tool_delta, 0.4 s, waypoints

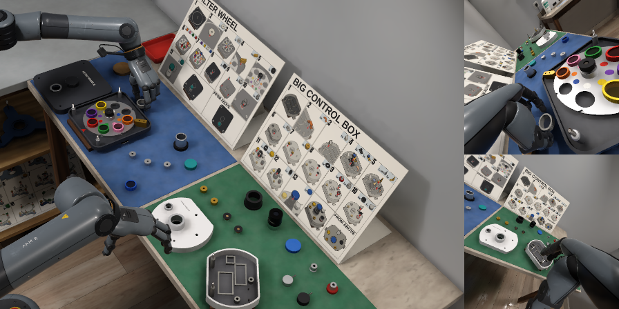R -115 1107 811, 0 100 0, 94 0 35, 96, tips 17 -13 122, 29 106 123, 6 107 125, -18 107 121. L -168 1299 1487, 0 100 0, -66 0 75, 24, tips 17 -19 124, 26 -74 125, 6 -44 74, -13 -40 66. Base. Camera 2180, 6 71 70, 100 -8 0

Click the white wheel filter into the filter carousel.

R500500500 L500501499500500500490t500493500i499509500m500500500r500500500 B500500500
